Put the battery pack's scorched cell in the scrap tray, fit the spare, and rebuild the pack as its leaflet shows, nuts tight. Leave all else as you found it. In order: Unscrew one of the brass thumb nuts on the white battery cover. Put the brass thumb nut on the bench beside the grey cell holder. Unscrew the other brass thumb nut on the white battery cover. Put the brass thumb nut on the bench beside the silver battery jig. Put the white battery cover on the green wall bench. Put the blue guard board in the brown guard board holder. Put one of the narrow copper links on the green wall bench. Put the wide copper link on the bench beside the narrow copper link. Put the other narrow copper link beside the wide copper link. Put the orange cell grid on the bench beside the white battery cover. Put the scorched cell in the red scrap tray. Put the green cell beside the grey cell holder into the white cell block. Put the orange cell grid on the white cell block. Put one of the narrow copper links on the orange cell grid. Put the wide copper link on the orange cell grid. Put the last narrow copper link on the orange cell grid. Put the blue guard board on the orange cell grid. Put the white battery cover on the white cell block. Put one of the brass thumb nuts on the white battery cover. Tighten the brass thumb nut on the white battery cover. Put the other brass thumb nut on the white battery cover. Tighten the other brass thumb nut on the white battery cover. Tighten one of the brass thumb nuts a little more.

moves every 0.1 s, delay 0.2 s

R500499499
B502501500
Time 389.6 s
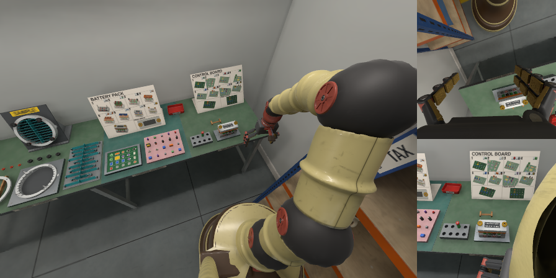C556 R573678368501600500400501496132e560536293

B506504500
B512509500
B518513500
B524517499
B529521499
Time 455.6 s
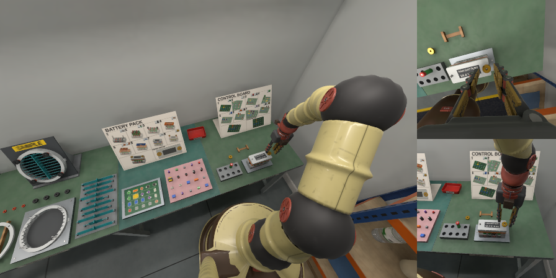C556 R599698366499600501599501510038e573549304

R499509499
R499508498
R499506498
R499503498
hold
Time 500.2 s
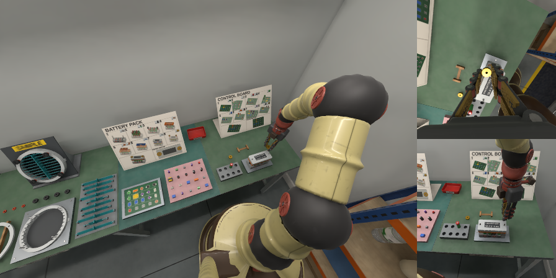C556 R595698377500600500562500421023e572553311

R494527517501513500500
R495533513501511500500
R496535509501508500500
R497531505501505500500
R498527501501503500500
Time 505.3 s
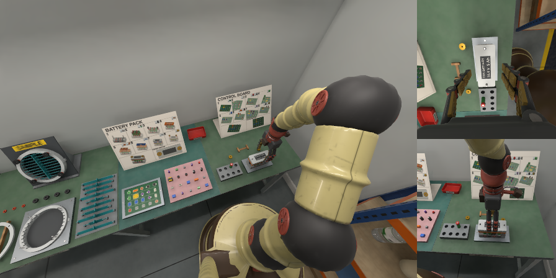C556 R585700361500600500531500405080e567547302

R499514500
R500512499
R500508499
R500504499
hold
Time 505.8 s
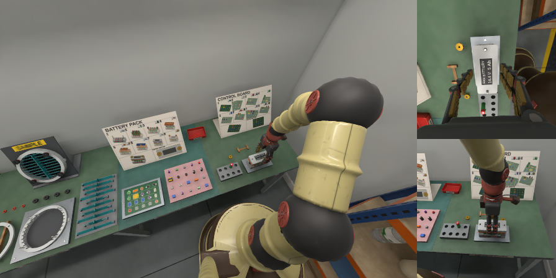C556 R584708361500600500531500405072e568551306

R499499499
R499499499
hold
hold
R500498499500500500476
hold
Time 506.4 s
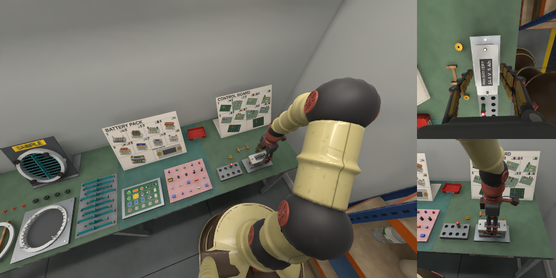C556 R584708362500600500531500405072e568552307

hold
hold
hold
hold
hold
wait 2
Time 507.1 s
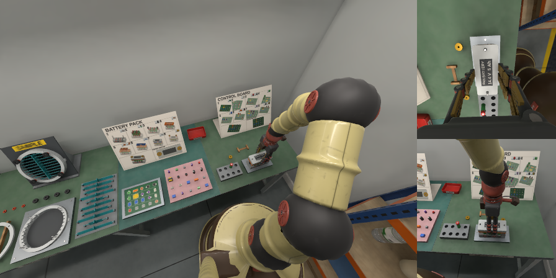C556 R584708362500600500531500405057e568552307

hold
hold
hold
R500496499
R499492499
R499489500
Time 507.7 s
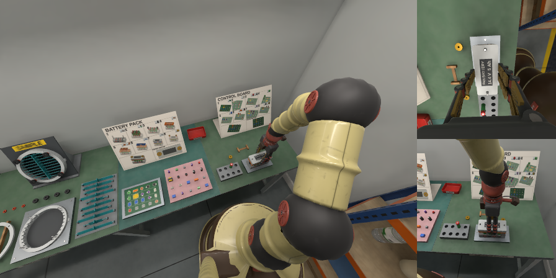C556 R584708362500600500531500405057e568552307

R499488499
R500486499
R500484499
R500483500
R499485499
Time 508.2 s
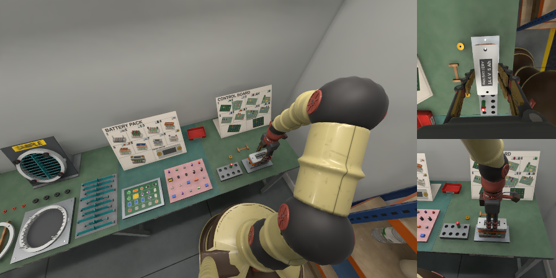C556 R584702362500600501531500405057e567548303

R499489499
R500493499
hold
hold
hold
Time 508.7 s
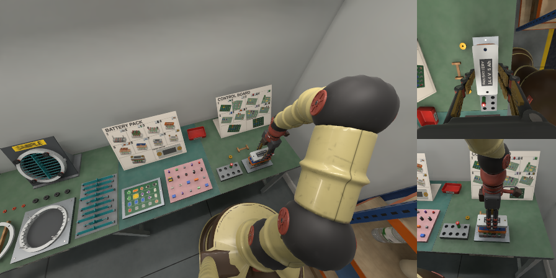C556 R584698362500600500531500405057e566546300

R520499501
R540500503
R553500505
R554499506
R553498506
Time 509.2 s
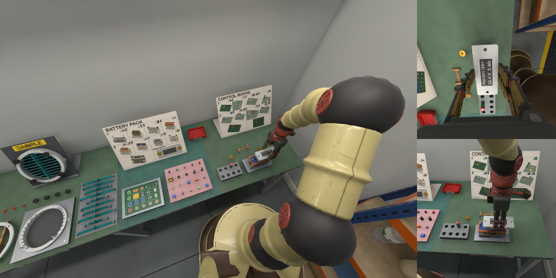C556 R597698363499600500532500405057e573548302

R551498505
R549502505
R546507506
R539519504
R531529501
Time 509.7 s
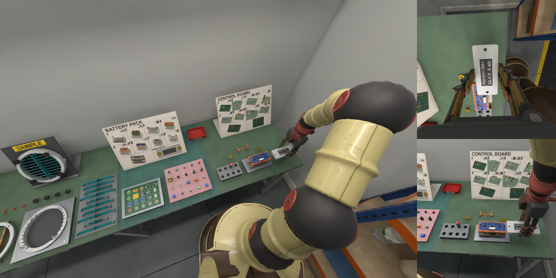C556 R622700367499600500532500405057e585554307

R520537499501500499500
R510539499
R503538499
R500533499
R499524499
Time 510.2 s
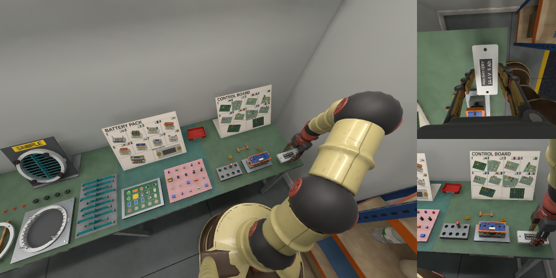C556 R632718367499600500532501405057e595567314

R498515498
R499507499
R499505499
R499503500
R499503500
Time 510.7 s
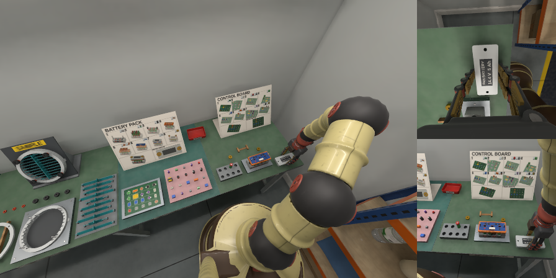C556 R632726367500600501532501405057e597572317

R499501499
R499500498
R499499498
hold
hold
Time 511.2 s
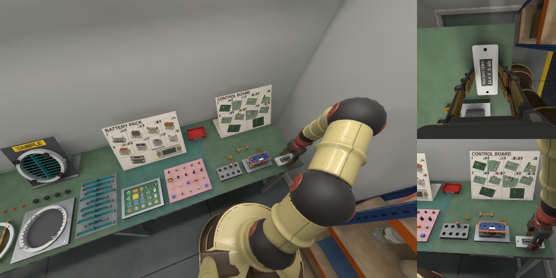C556 R632728367500600501532501405057e598573318

hold
hold
R498498500
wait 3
R499498499500500500515
hold
hold
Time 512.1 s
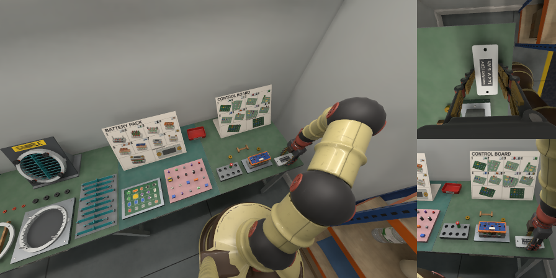C556 R632728367500600501531501405057e598573318

hold
hold
hold
hold
hold
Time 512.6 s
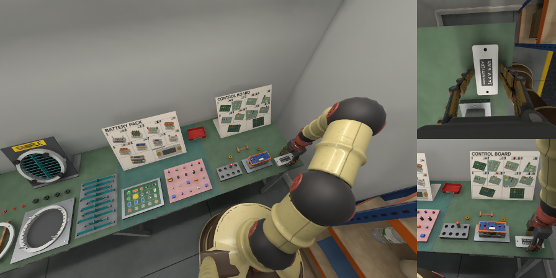C556 R632728367500600501531501405072e598573318

R499486499
R499474499
R498465500
R495465499500500500488
R489463499
R482462498
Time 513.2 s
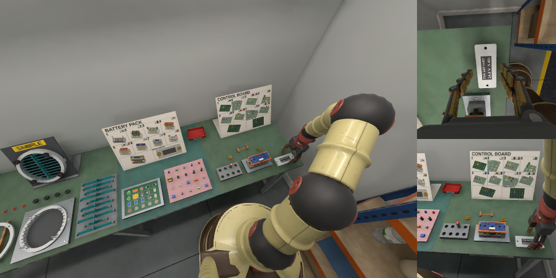C556 R631717367500600501531501405072e594565314

R475462497
R470465496
R464474496
R460484495
R456492494
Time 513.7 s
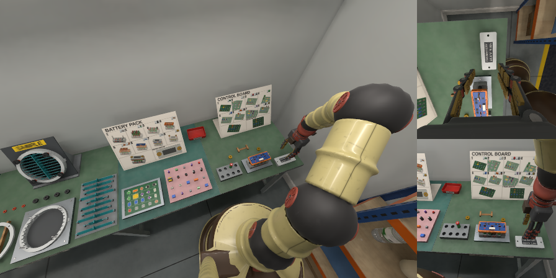C556 R618700366501600501531501405060e583553306

R455495494
R453497493
R453498493
R456498493
R462498494
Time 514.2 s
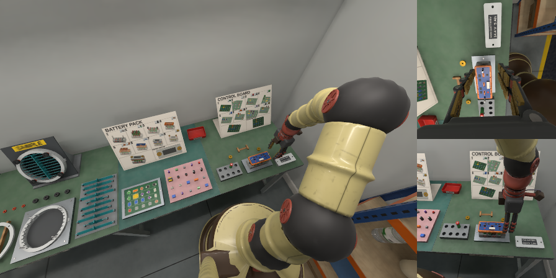C556 R596698364501600501531501405060e571548302

R473498496
R484498497
hold
hold
R500499499
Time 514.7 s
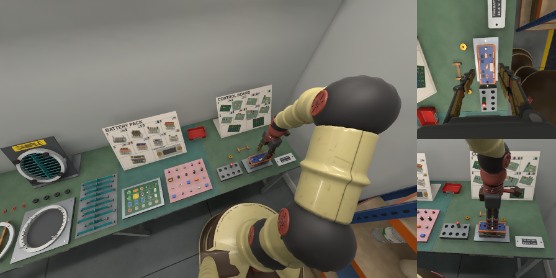C556 R584697362501600501531501405060e566546300

hold
hold
R500506499500500500493
R500513499
R500518499
R500516500
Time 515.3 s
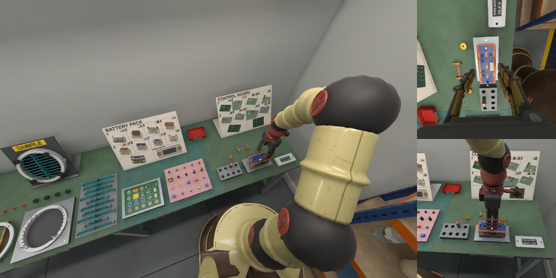C556 R584699362500600501531501405060e567548302

R500514498
R500512498
R499508498
R499504499
hold
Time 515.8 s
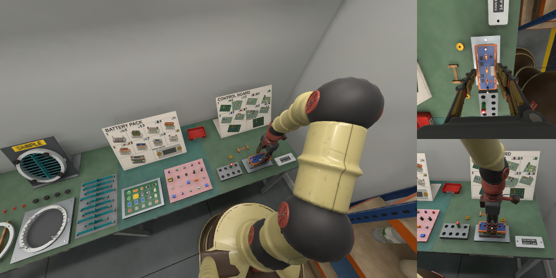C556 R584708362500600500531500405053e568552307

R500499499
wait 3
R500500499
R500501499
R500501499500499500500
R501500499
